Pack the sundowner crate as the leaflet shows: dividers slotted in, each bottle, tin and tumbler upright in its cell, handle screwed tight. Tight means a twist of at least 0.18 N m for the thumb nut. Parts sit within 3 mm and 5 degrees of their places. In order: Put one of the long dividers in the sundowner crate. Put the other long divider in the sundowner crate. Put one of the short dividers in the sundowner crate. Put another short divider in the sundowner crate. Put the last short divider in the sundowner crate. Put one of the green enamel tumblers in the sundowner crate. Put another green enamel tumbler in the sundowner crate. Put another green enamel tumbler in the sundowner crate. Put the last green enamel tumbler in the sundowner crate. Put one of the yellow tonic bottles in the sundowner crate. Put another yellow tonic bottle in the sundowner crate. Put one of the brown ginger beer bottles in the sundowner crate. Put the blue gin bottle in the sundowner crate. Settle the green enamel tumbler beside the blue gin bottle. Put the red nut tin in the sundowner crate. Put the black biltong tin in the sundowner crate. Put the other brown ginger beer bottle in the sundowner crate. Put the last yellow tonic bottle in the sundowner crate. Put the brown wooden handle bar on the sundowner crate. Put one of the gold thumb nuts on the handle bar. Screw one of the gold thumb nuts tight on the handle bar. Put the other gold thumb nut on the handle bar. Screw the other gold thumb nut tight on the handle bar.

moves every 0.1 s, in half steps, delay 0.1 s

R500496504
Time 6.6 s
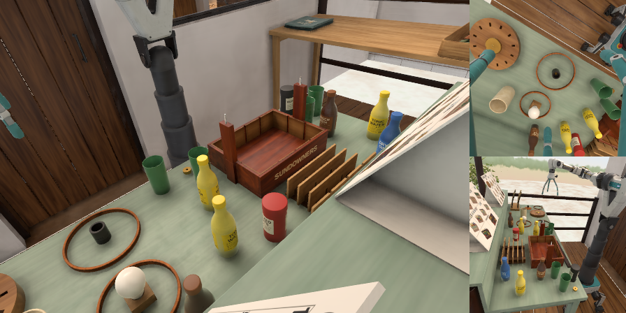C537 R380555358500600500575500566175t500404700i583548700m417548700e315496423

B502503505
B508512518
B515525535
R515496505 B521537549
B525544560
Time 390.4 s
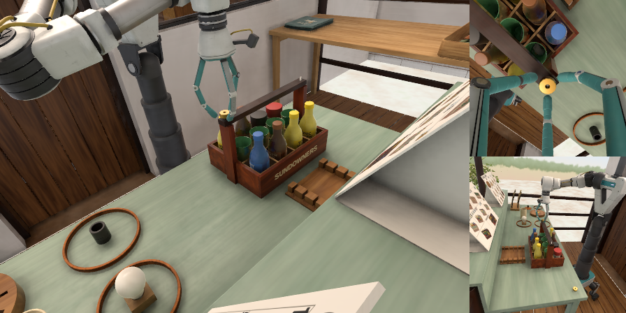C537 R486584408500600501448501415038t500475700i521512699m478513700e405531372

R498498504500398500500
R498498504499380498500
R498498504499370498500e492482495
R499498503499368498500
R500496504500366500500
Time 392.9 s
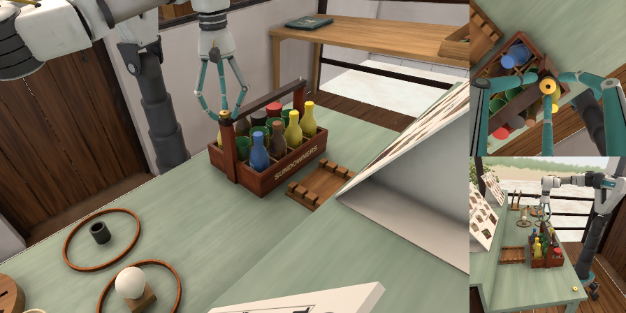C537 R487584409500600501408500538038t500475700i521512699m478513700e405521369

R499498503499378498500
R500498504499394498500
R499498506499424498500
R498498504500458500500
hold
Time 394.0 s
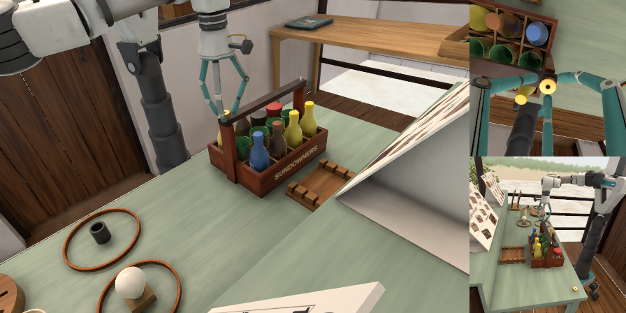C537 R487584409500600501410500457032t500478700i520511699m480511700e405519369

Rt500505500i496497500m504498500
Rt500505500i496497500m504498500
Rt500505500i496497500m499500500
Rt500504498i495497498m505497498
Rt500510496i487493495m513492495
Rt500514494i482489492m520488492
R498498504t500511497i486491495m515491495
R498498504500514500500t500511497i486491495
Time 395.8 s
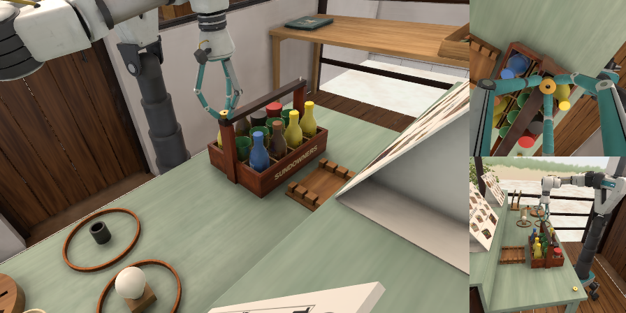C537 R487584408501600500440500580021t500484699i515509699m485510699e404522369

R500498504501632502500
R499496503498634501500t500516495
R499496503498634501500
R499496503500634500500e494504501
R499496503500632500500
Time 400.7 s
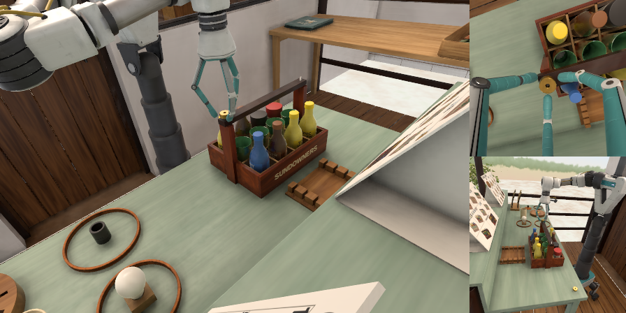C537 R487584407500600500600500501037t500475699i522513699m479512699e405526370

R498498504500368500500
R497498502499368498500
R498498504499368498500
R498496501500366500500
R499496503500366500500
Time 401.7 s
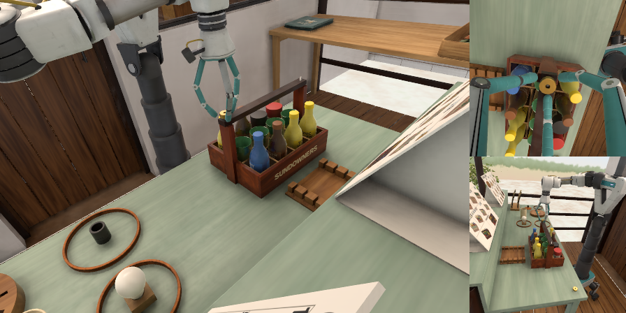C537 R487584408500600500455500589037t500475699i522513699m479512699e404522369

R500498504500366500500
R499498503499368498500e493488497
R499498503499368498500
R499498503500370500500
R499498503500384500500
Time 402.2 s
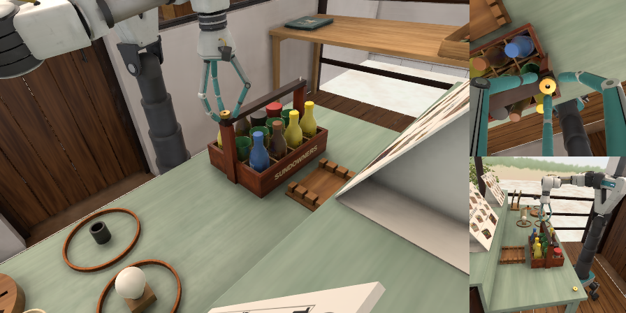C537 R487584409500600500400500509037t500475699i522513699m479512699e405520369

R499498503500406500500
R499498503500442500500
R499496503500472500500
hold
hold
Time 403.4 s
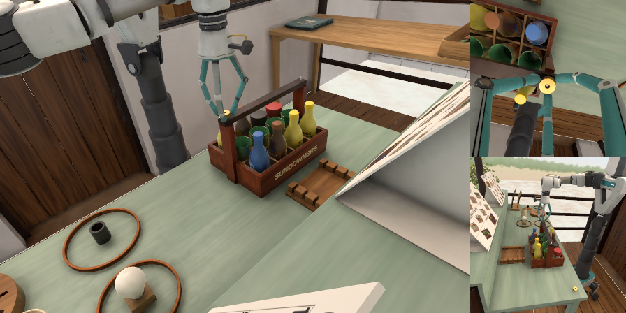C537 R486584409500600501410500457027t500480699i518510699m483510699e405520369

Rt500499500i496498500m504497500
Rt500506498i493496497m507496497
Rt500513496i485492494m514491494
Rt500518494i479489491m520488491
R500498504500504500500i480489492
R498496504500526500500m520488492
R498496504500556500500
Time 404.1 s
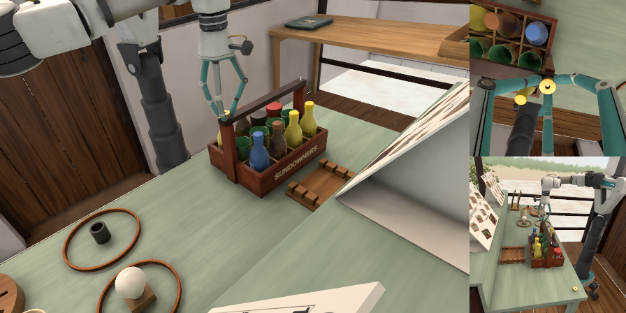C537 R486584409500600501409500458021t500483699i515508699m485509699e405520369

R498496504500590500500
R500496504500614500500e496500500
R500496504500626500500
R499496503498632501500i479491492m519486492
R498496504498632501500
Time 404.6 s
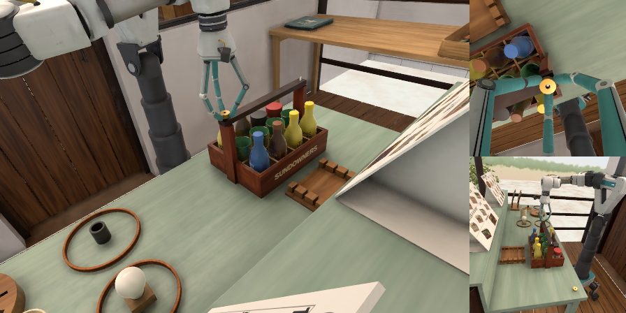C537 R487584409500600501405500531021t500483699i515507699m486510699e404520369

R500498504498634501500
R500498504500634500500
R500498504500634500500
R500496504500632500500
R500496504500632500500e496502500
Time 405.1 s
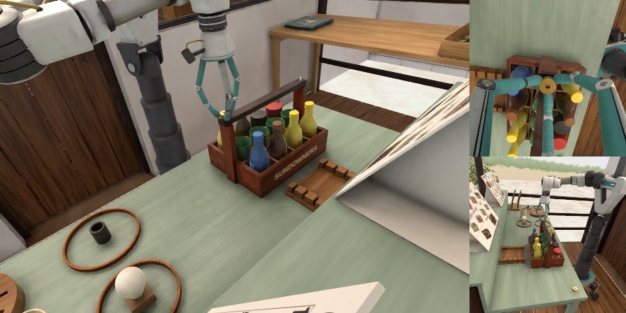C537 R487584408500600500477500597021t500483699i515508699m486509699e405523369

R500496504500632500500
R499496503500634500500i478492492m518486492
R499496503500634500500
R499496503500634500500
R501496502500634500500
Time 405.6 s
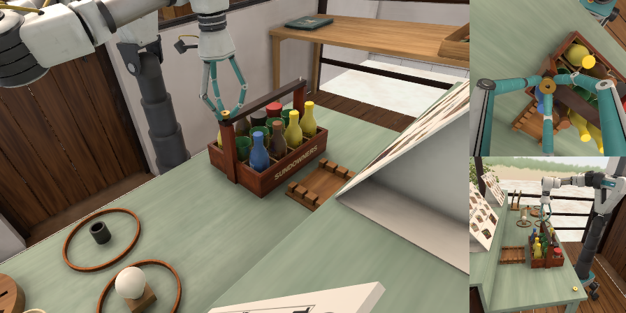C537 R487584408500600500570500571021t500483699i515508699m485509699e404524370

R501496502501634502500
R501496502501634502500e496504500
R501496502500632500500
R499496503498632501500
R498496501500634500500
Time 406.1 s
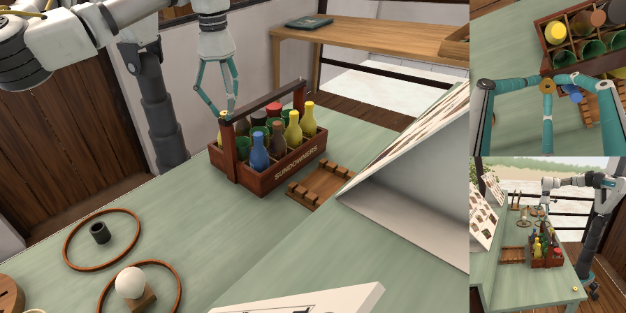C537 R487584408500600500598500479021t500483699i515508699m485509699e405526370

R498496501500634500500
R498496501500634500500
R498496501500632500500e496506500
R498496501500634500500
R498496501500634500500
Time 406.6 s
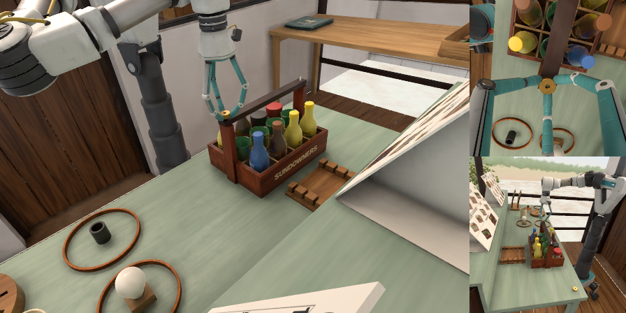C537 R486584408500600501533501406021t500483699i515508699m485509699e405529371

R499496503500630500500
R499496503500614500500
R498496504501594502500
R498496504500560500500
Rt500515495m520486491
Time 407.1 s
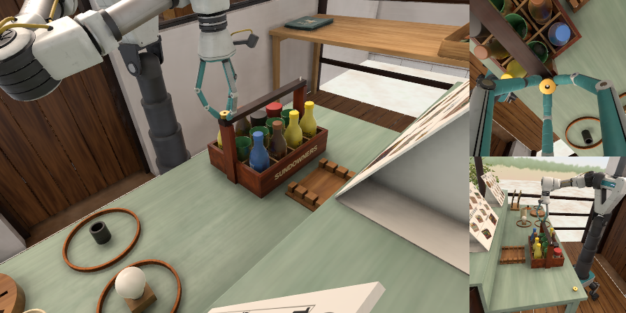C537 R486584408500600501449501414021t500483699i514508699m485508699e405532372

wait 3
Rt500508498i490496497m510493497
Rt500499500i500500501m500500501
Ri501500500m499500500
Rt500499500i501501500m499501500
Rt500499500i501501499m498501499
Rt500498499i502501499m498501499
Rt500494500i505503500m495503500
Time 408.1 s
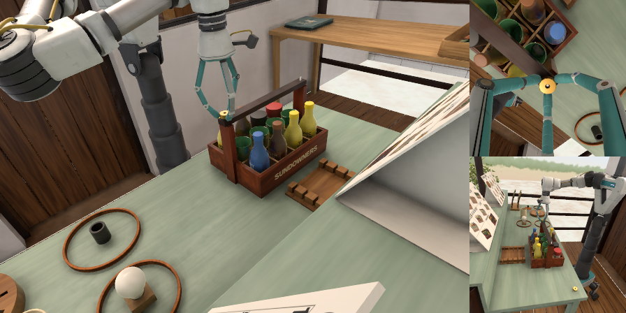C537 R486584408501600501443501418026t500481699i517509700m483510700e405532372

hold
hold
hold
R499496503498486501500
R499496503498460501500
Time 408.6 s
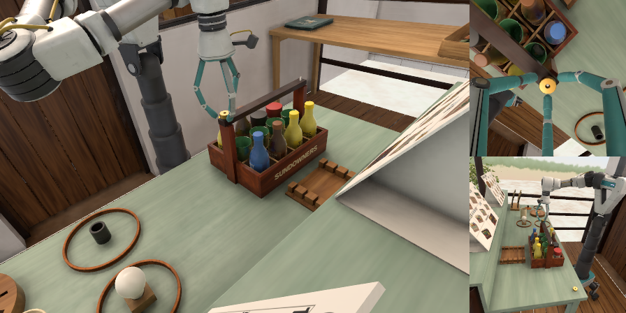C537 R486584409501600501443501417037t500475699i522512699m478513700e405532372

R499498503500426500500e493484497
R499498503500398500500
R499496503500380500500
R499498503500370500500
R499498503500368500500
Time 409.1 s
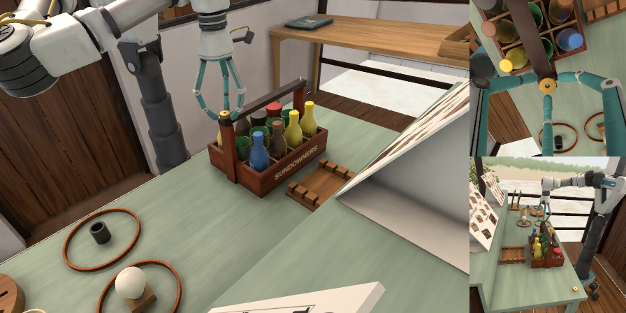C537 R486584408500600500496500400037t500475699i522512699m478513700e405530371

R499498503500366500500
R499496503500366500500
R499498503500366500500
R499498503500368500500
R498498504500368500500e491484494
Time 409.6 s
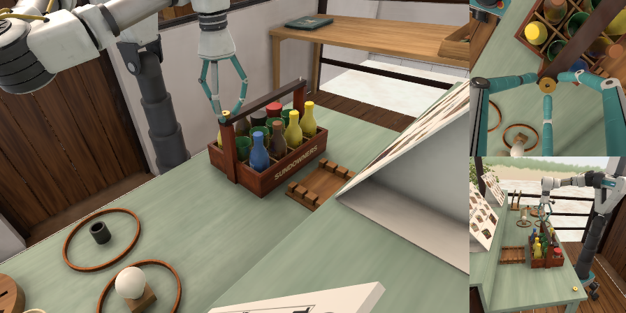C537 R486584408500600500577500436037t500475699i522512699m478513700e405528371

R498496504500368500500
R499496503500366500500
R500498504502366499500
R499498503500368500500
R499498503500368500500
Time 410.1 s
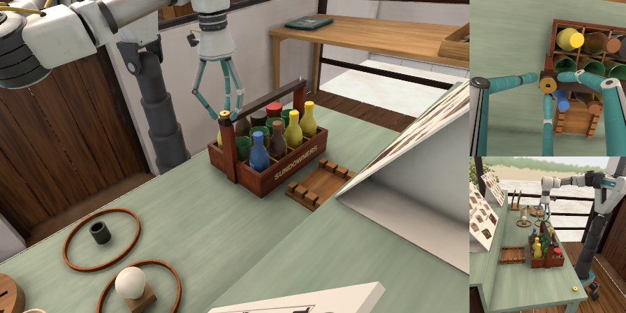C537 R487584407500600500591500541037t500475699i522512699m478513700e405525370

R499496503499368498500
R499498503499366498500
R499498503500366500500
R499498503500366500500e495484496
R500496504500368500500
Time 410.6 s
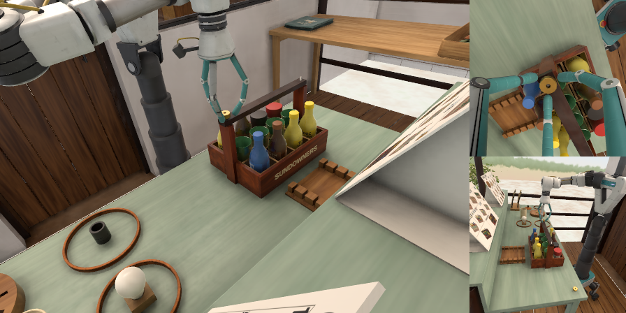C537 R487584408500600500514500599037t500475699i522512699m478513700e404524370

R499496503499368498500
R498498504499368498500
R498498504500366500500
R499498503500366500500
R499498503500366500500
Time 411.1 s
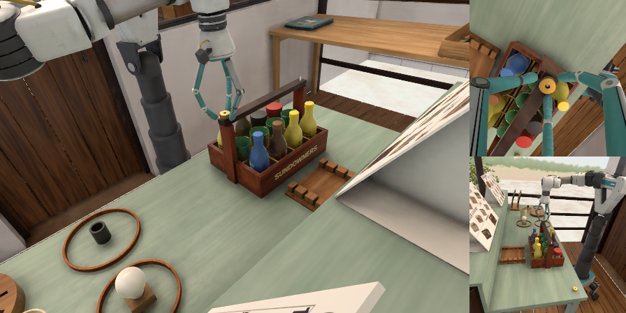C537 R487584409500600500423500564037t500475699i522512699m478513700e404521369

R499498503500368500500
R498498504500378500500
R498498504500394500500
R499498503501424497500
R499496503501458497500
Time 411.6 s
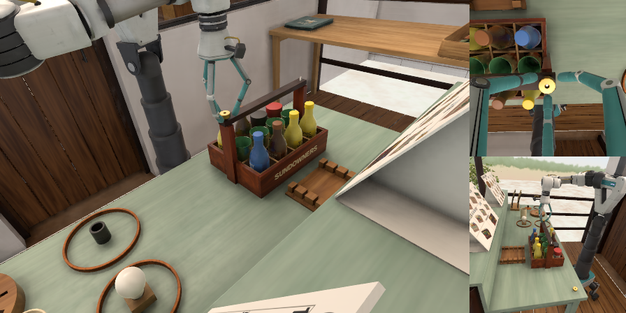C537 R486584409500600500402500482037t500475699i522512699m478513700e405520369

hold
R499496503500496500500
R499498503
hold
Rt500504500i496498500m504497500
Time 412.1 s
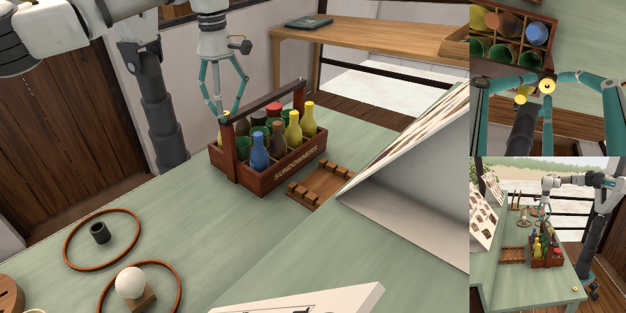C537 R486584409500600501410501457037t500475699i522512699m478513700e404520369

hold
R500496504t500504500i496498500m504497500
Rt500504500i496498500m505498500
Rt500504500i496498500m505498500
R499498503t500504500i496498500m505498500
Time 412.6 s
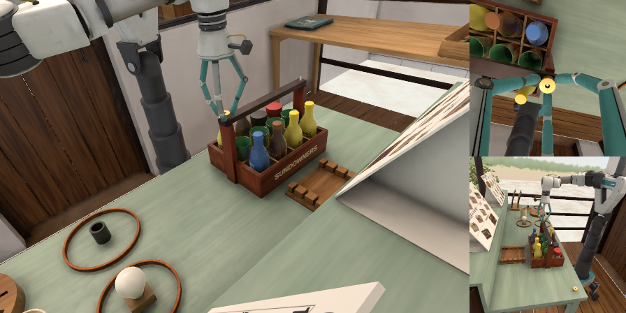C537 R486584409500600501410501457025t500480699i516509699m484509700e404520369

R499498503498514501500t500501500i498499499m502499499e496492498
R499498503498540501500t500507498i491495497m510494496
R499498503500572500500t500513495i483490493m518490492
R499498503500602500500t500514495i482490493m518489493
R499496503500622500500t500510497i485493495m514490495
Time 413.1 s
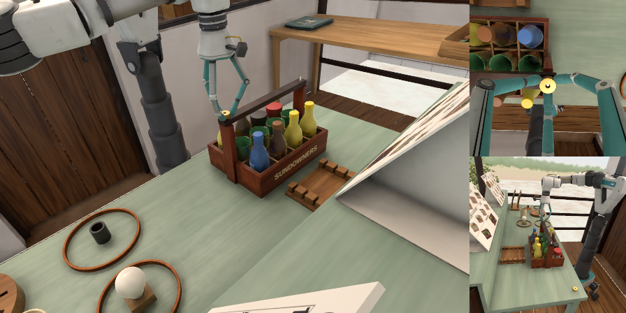C537 R487584409500600501401500484022t500482699i515508699m486509699e405519369

R499496503500630500500t500510497
R499496503500632500500
R499496503500634500500
R499496503500634500500e497502499
R499496503500634500500
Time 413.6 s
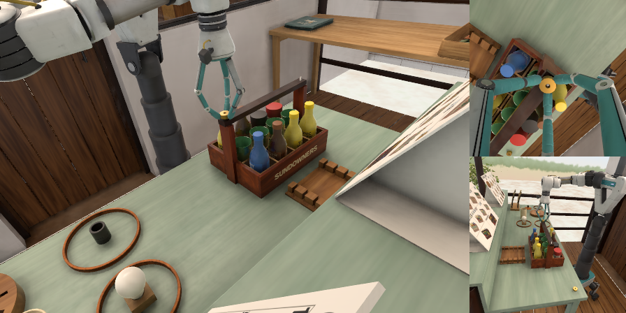C537 R487584409501600501432500574022t500482699i515508699m485509699e404522369

R499496503500632500500
R499496503501632502500t500511497i484492494m515490494
R499496503501634502500t500510497i485493494m514491494
R499496503499634503500
R498496504498634501500t500511497i484492494m515490494
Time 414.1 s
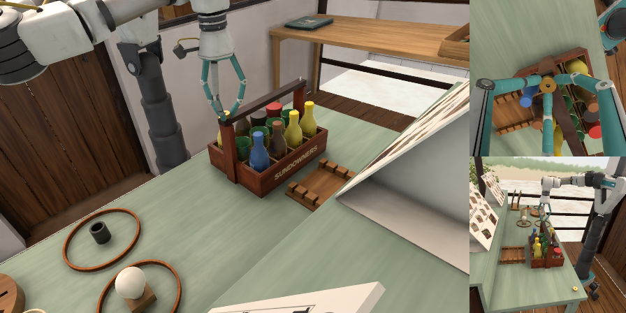C537 R487584408500600501527499596022t500482699i515508699m485509699e404523369

R498496504498632501500t500510497i485493495m514491495e496504500
R498496504500634500500t500511497i484492494m515490494
R499496503500634500500t500510497i485493495m514491495
R499496503500634500500
R499496503500632500500
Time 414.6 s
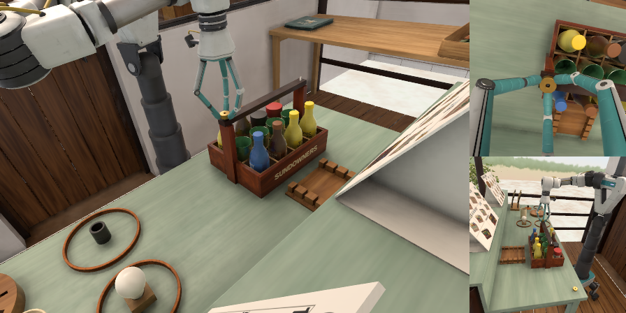C537 R487584407500600500596500528022t500482699i515508699m485509699e405525370

R500496504500632500500
R500496504500634500500i484493494e496504500
R500496504500634500500
R500496504500634500500t500511497i483492494m515491494
R500496504500632500500t500510497i485493495m514491495
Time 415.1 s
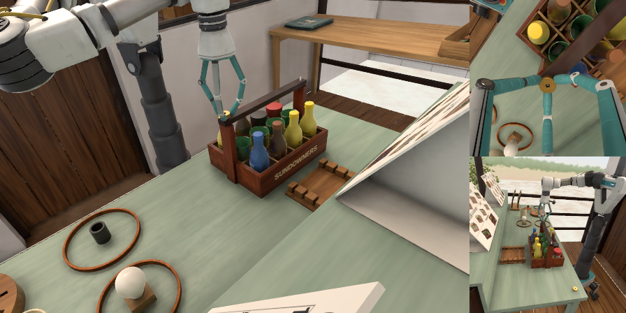C537 R486584408500600500575500433022t500482699i515509699m485508699e405527371

R499496503500632500500
R499496503500634500500
R499496503500634500500
R499496503500624500500t500511497i484492494m516491494e496506500
R499496503500606500500t500510497i485492494m515492494
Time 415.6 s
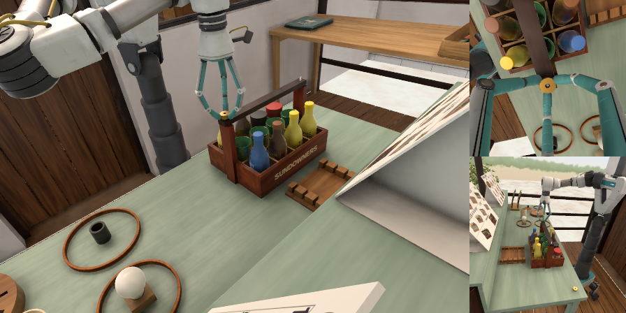C537 R486584408500600501483501401022t500482699i515509699m485508700e405530371

R499496503500576500500
R498496501500542500500
hold
hold
hold
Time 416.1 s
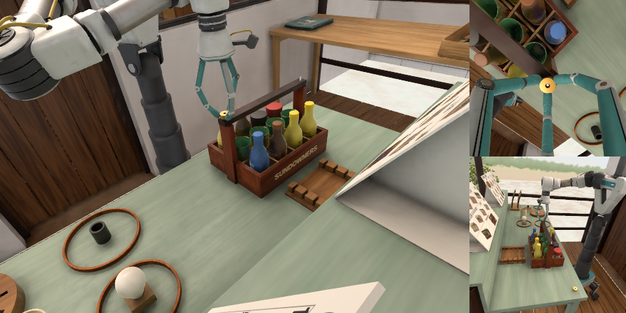C537 R486584408500600501444501417022t500482699i515508699m485508699e405531372

Rt500508498i489495496m511494496
Rt500503499i496498499m504498499
Rt500499500i501500500m499500500
Rt500499500i501501500m499501500
R499496503t500499500i502501500m499501500
Rt500498500i502502500m499501500
Rt500495500i505503500m495503500
Rt500495500
Rt500497500i503502500
Rm499501500
